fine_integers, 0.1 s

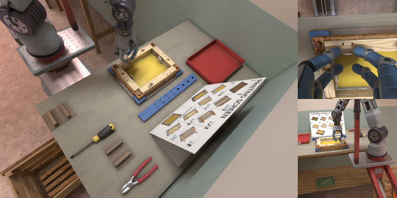R 610 280 914, 0 0 -100, 2 100 0, 22, tips 18 -19 147, 18 19 147, -18 16 146, -18 -16 146. Base. Camera 1036 -15 1505, -27 35 -90, 65 75 10
60965,27976,91405,289,31403,47,2157,1842,-1869,14673,1842,1888,14672,-1842,1621,14587,-1842,-1581,14587,0,0,0

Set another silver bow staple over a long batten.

60564,28065,90805,15,31490,75,1761,1842,-1742,14634,1842,1588,14572,-1842,1521,14587,-1842,-1481,14587,-10,0,0
